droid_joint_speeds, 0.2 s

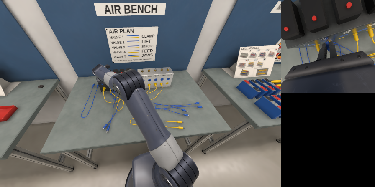R joints -33 56 47 -20 53 42, 678 330 111, 49 -1 -87, -1 -100 0, 12. Torso joints 480. Base. Camera 20 145 657, 69 -8 -72, -11 -99 0

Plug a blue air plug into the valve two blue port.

[0.02, 0.06, -0.11, 0.02, 0.04, -0.05, 1.00, 0.000, 0.000, 0.000, 0.00]
